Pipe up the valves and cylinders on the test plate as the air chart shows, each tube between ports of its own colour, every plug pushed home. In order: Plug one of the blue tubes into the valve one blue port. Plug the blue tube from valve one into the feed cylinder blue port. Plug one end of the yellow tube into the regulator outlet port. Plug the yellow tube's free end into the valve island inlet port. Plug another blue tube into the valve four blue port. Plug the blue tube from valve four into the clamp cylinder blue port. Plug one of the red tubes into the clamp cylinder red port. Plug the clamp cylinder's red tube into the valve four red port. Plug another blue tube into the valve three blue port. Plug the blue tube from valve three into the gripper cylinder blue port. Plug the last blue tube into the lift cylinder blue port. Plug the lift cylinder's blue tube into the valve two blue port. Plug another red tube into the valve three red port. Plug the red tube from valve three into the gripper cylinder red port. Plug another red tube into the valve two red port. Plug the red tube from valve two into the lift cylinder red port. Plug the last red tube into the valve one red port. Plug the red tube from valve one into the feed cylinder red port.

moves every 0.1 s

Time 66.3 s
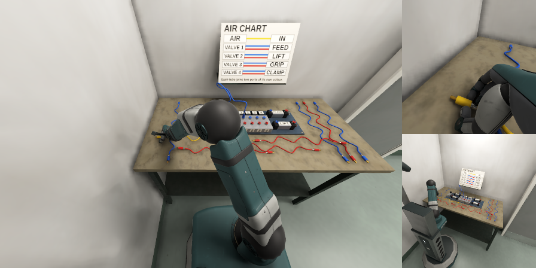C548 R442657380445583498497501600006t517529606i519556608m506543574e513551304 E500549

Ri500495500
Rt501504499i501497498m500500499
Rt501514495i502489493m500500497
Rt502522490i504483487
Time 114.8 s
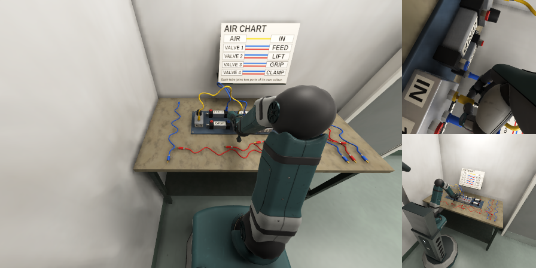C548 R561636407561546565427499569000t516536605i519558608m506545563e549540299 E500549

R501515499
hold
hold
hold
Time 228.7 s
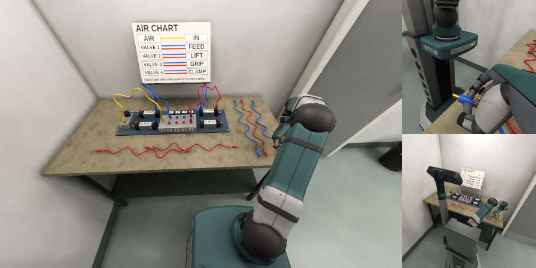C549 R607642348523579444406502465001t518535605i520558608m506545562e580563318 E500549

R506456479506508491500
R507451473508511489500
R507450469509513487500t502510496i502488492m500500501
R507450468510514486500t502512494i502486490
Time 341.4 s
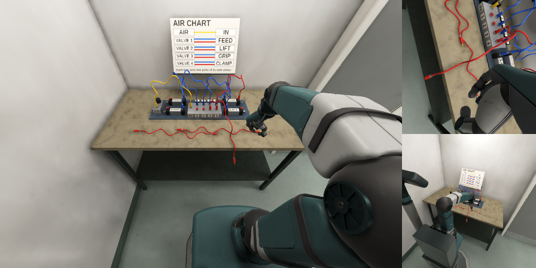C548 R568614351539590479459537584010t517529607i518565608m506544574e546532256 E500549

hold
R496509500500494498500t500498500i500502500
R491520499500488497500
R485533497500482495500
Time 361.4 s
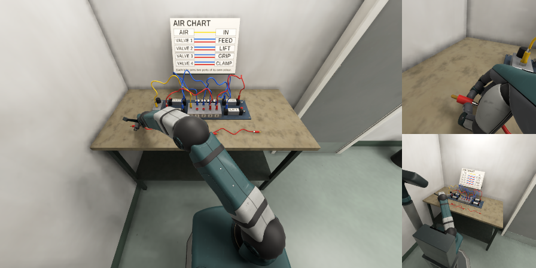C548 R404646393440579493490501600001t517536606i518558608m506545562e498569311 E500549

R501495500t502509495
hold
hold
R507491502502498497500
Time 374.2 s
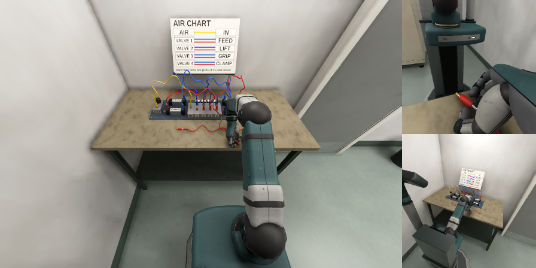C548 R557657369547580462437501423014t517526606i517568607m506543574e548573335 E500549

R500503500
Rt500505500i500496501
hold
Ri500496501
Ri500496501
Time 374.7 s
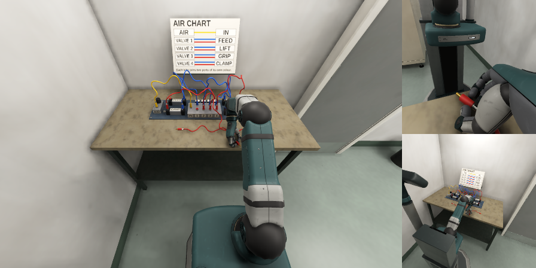C548 R557657369547580462437501423008t518531606i518564607m506543574e548573335 E500549

Ri500496501
Rt500501501i500496501
Rt500502500i500496500
Rt500503500i500496500
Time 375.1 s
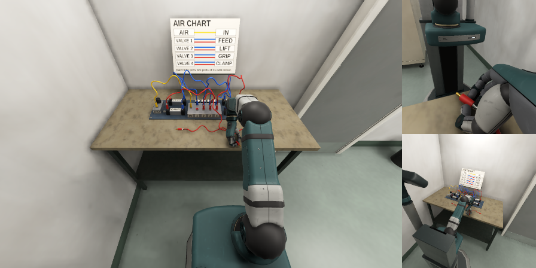C548 R557657369547580462437501423005t518532606i518561607m506543574e548573335 E500549

Ri500500501
Rt500506497i501494497m500500499
Rt501515492i503486492m500500497
Rt502520487i504480487
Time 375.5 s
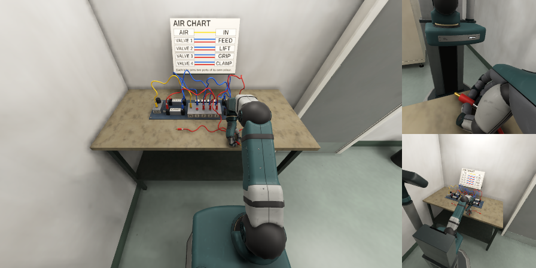C548 R557657369547580462437501423001t518535605i518558606m506544572e548573335 E500549

Ri504482488m500500497
Rt502520489i504481488m500500497
Rt502519490m500500497
Rm500500497
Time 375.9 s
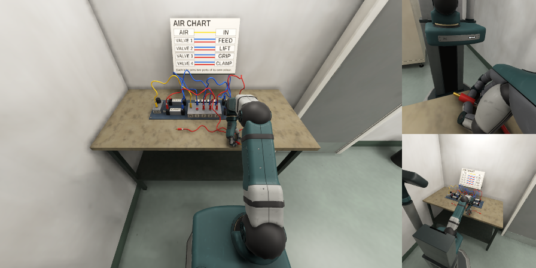C548 R557657369547580462437501423000t518537604i519558607m506544569e548573335 E500549

Rm500500497
hold
R499501500m500500497
R499495500
R499487500
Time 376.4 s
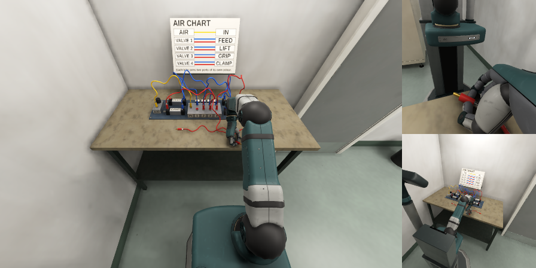C548 R557655369547580462437501423000t518537604i519558607m506544564e548573334 E500549

R500479499t502516491i504481488m500501498
R500475500t502513494i503485491
R500477500t501509496i502488493m500501498
R500483500t501506498i502491495
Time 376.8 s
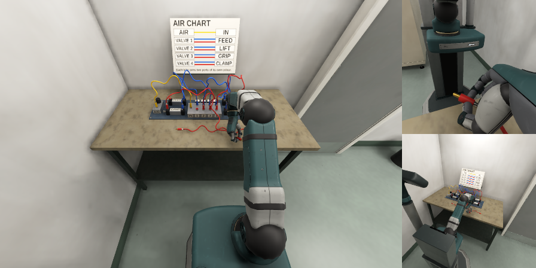C548 R557646369547580463437501423001t518536605i518558607m506545562e548569332 E500549

R500491500
hold
R500499500
hold
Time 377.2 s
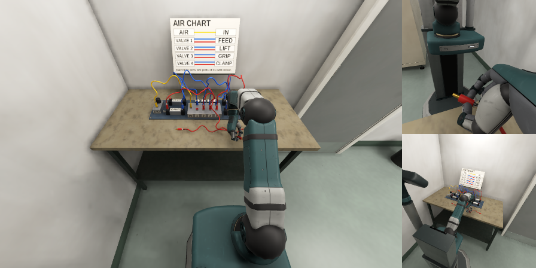C548 R557645369547580462436501423001t518535606i519558607m506545562e548568331 E500549

R500499500
R502492505504502498500
R504485511510505495500
R507483520518509492500
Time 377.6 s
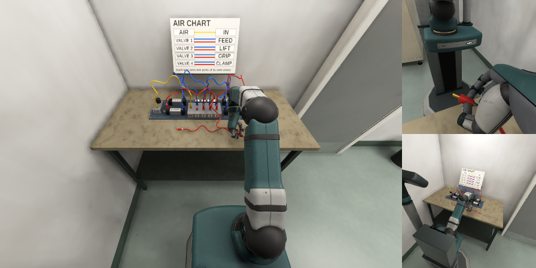C548 R558642371548581466434508425001t518535606i519558607m506545562e548566329 E500549

R509487528525513490500
R510491532528516490500t502509496i502490494m500500501
R510493533529517491500t502512494i502488492
R510494533529518492500t503514493i502486491
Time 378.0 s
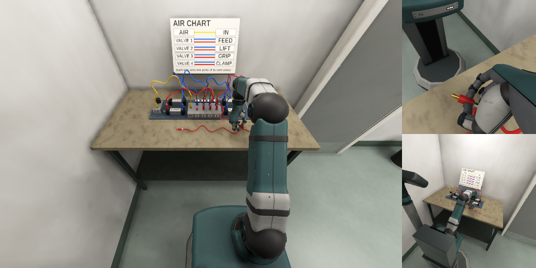C548 R562638384555582485424541449001t517535606i520558607m506545562e550559324 E500549

R510494533530518493500t503516491i501484489
R509494533530518495500t504518490i502482487
R509494533530518496500t504520488i503481486
R508493533530519498500
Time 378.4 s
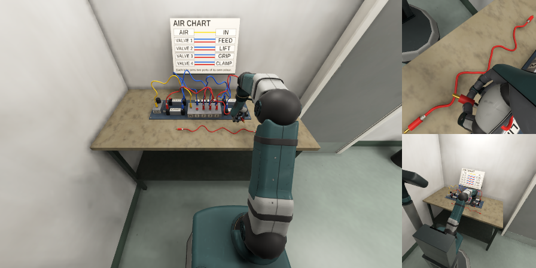C548 R566635400560580505420560497000t517536605i519557607m506545563e551553317 E500549

R508492533530519499500
R507491533530518501500
R506491533531517503500
R505491533531517504500
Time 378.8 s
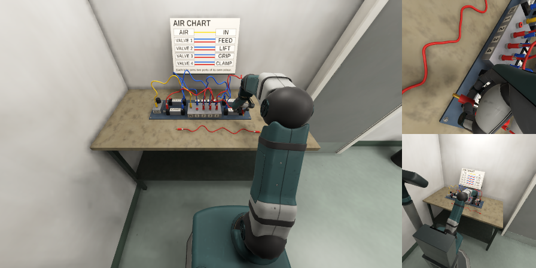C548 R570631414562575522424550542000t517536605i519557607m506545563e552548311 E500549

R505491533531516506500
R505492533531515507500
R505494533530514508500
R507498531528512508500t504521487i504480487
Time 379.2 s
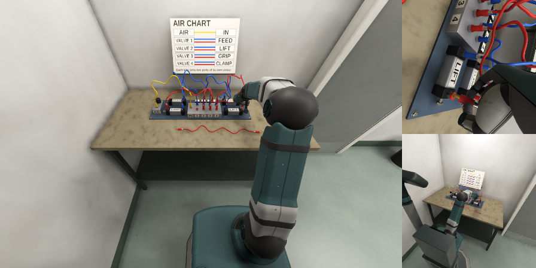C548 R572628428561569539433518572000t517536605i519557607m506545563e552547309 E500549

R509503529523509507500
R510508523516506505500
R509510516508504503500
R505507508
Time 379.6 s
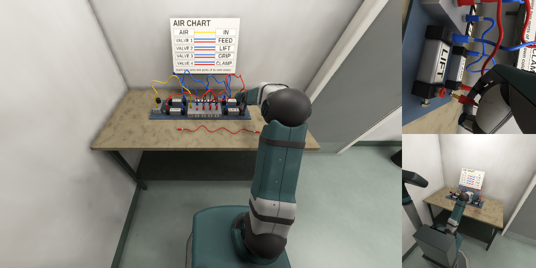C548 R576631437560566546439500579000t517536606i519557607m506545563e554550314 E500549

R502502502502500500500t504521487i504481487
Rt503517490i503484490m500501499
Rt503513493i503488493m500501498
Rt502510495i501490495m500500499
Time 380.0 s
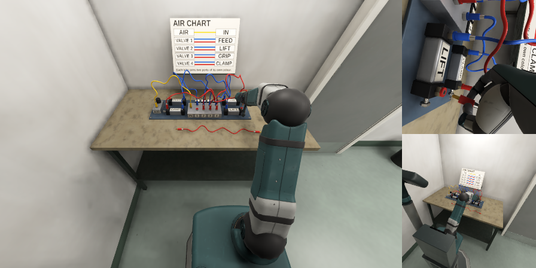C548 R576631437560565547439499579001t516535606i518557608m506546561e554551315 E500549

hold
R501500501m500499501
hold
hold
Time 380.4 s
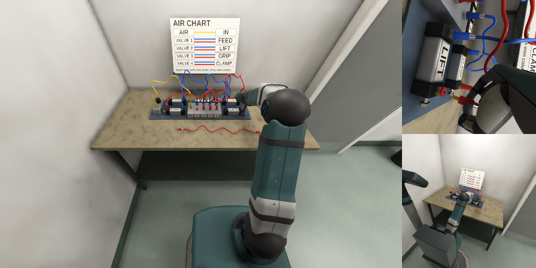C548 R576631437560565547439499579001t516535606i518557608m506545562e554551315 E500549

hold
R498505498
R497511497
R497512498
R498510499
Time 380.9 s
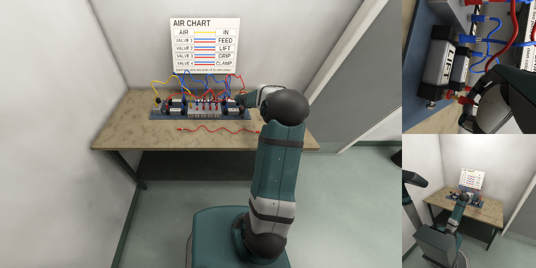C548 R576634437560565547439499579001t516535606i518557608m506545562e554552316 E500549

R498507498
R497505496499499500500
R497503496t503512494i502488493
Rt503514493i503486492
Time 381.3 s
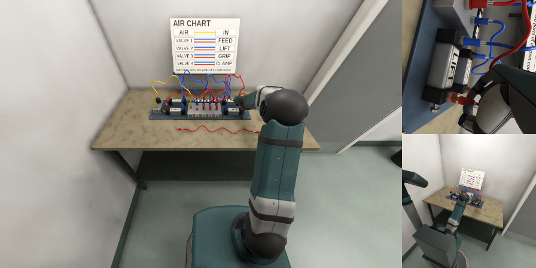C548 R575636436560565547438499579001t516535606i518558608m506545562e554552316 E500549

R500502499500500500500t504517491i504484490
Rt504519489i504482488
Rt504521487i504480486
Rt505522486i505479485
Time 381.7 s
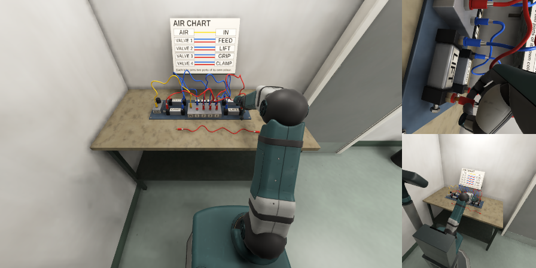C548 R575636436560565548438499579001t516536606i518558608m506545562e554552316 E500549

R500503499
R500507498i505478484
R500511498
R500514498
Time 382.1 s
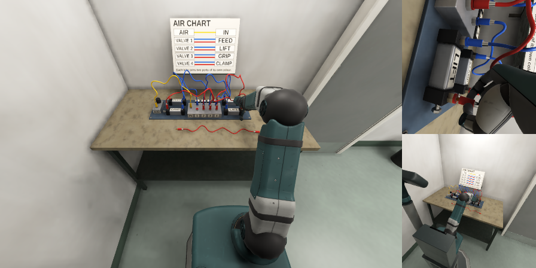C548 R575636436560564548438499579000t516536606i518558608m506545562e554552316 E500549

R500516497
R500515497
hold
hold
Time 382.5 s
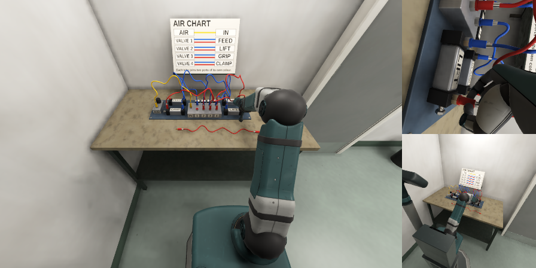C548 R574638436560564548438498579000t515536606i518558608m506545562e554553317 E500549

R500504499
R500499499
R500498499
R500498499
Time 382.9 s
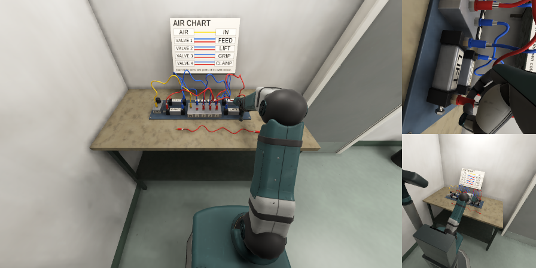C549 R574638435560565548438499579000t516536606i518558609m506545562e554552316 E500549

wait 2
Rt504520487i504480486m500500502
Rt503510495i502490493m500499505
Rt502498500i500503498m500501508
Rt501493500i499507499m500499510
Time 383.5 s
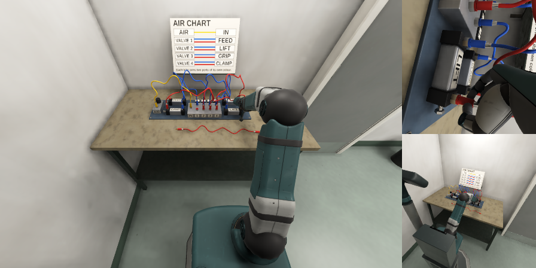C548 R574638435560565548438499579002t517535606i518560608m506544568e554552316 E500549

Rt501492500i499508499
Rt500493501i499506500
Rt500498500i500502500m500500504
hold
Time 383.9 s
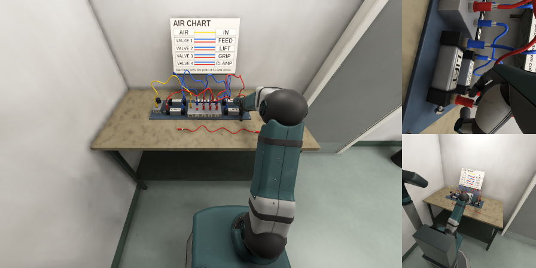C548 R574637435560565548438499579011t517528606i517566607m506543573e554552316 E500549

Rt500501500i500499500
Rm500501503
R501502501m500502503
hold
hold
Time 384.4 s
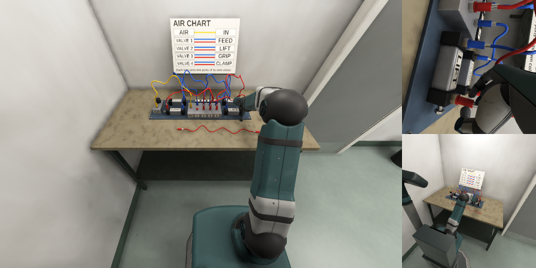C548 R574637435560565548438499579011t517529606i517566607m507543575e554552316 E500549

R493499495499499500500t500499500m499501502
R485494488499498500500
R478486483500497500500m499500500
R476480480500497500500m500499499
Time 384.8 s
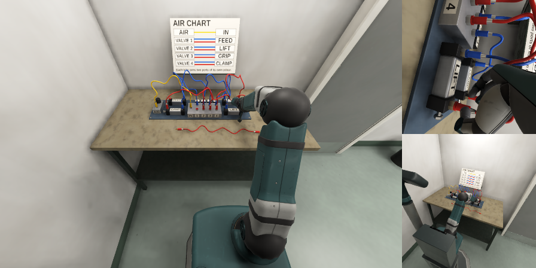C548 R569635431558565549436499577012t517528606i517566607m506544576e552548312 E500549

R476480479499497502500m500499498
R476484477499499505500
R473491471497503512500i500501500
R467499466495507518500
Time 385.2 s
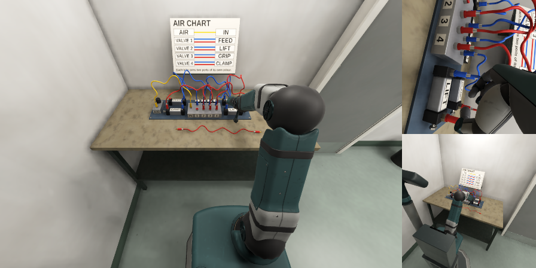C548 R558629421553570549435496576012t517528606i518566607m506543574e549542302 E500549

R460505466494509523500
R455509470493511526500
R451511475492512527500
R448511479491512527500
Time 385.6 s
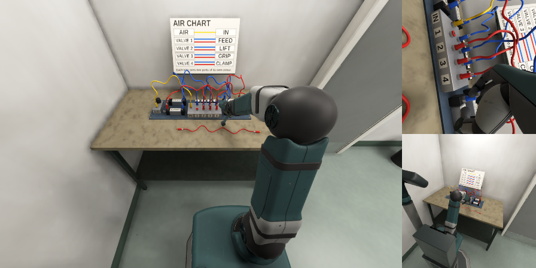C548 R540632408531588535451483586012t517528606i518566607m506543574e545538294 E500549

R445510484492512526500
R443510487492512526500
R442510490491512525500
R442509492491512524500
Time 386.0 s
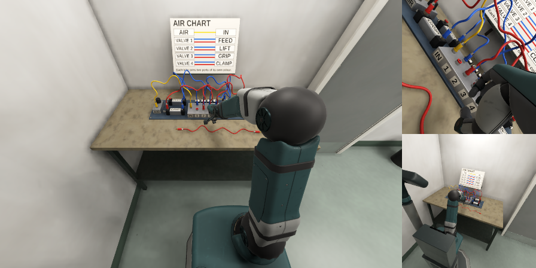C548 R517637402502598521474480594012t517528606i518566607m506543574e541539295 E500549

R441508494491512523500
R441508495492512523500
R442509495491512522500
R443510495491512521500
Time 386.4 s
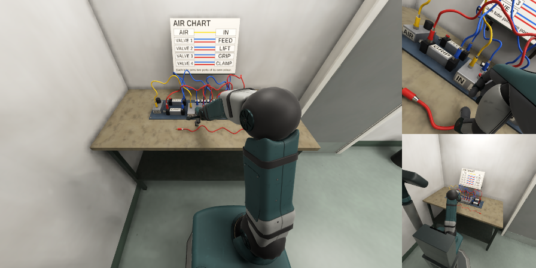C548 R493640399474596511496488599012t517528606i518566607m506543574e534541299 E500549

R449512496492511519500
R457514496494509516500
R470516497496506511500
R481516497497503506500
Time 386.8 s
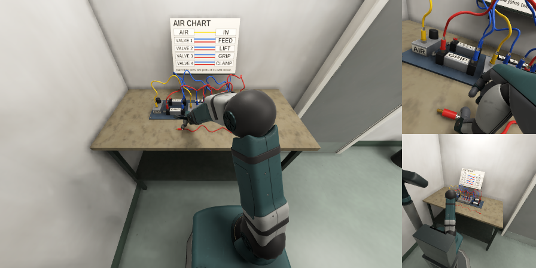C548 R476645398455589507510498599012t517528606i518566607m506543574e528545303 E500549

R491511499499501503500
hold
R500501499
R500500499500500500500
